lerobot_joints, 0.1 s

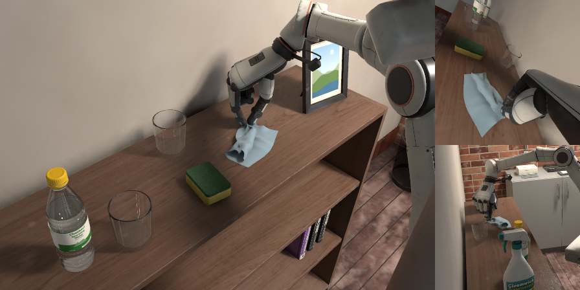R joints -17 28 76 13 88 -119, 604 303 978, 0 0 -100, -16 99 0, 0, tips 21 58 175, 23 77 177, 9 64 89, -15 61 79, -31 59 72. Torso joints 423. Camera -340 378 1631, 79 0 -62, 3 -100 3
{"j1.pos": -16.5, "j2.pos": 28.4, "j3.pos": 76.2, "j4.pos": 12.7, "j5.pos": 87.9, "j6.pos": -119.0, "grip.pos": 0, "thumb_x.pos": 21.4, "thumb_y.pos": 57.5, "thumb_z.pos": 175.1, "index_x.pos": 23.2, "index_y.pos": 77.1, "index_z.pos": 177.0, "middle_x.pos": 9.1, "middle_y.pos": 63.6, "middle_z.pos": 89.3, "ring_x.pos": -14.7, "ring_y.pos": 60.8, "ring_z.pos": 79.4, "little_x.pos": -31.3, "little_y.pos": 59.4, "little_z.pos": 72.3, "t1.pos": 423.0}

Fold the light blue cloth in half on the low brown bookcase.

{"j1.pos": -16.6, "j2.pos": 27.8, "j3.pos": 76.9, "j4.pos": 13.6, "j5.pos": 86.7, "j6.pos": -118.0, "grip.pos": 0, "thumb_x.pos": 22.8, "thumb_y.pos": 72.3, "thumb_z.pos": 170.0, "index_x.pos": 26.3, "index_y.pos": 61.8, "index_z.pos": 170.8, "middle_x.pos": 9.0, "middle_y.pos": 63.3, "middle_z.pos": 89.7, "ring_x.pos": -14.2, "ring_y.pos": 60.8, "ring_z.pos": 79.7, "little_x.pos": -30.6, "little_y.pos": 59.3, "little_z.pos": 72.3, "t1.pos": 423.1}
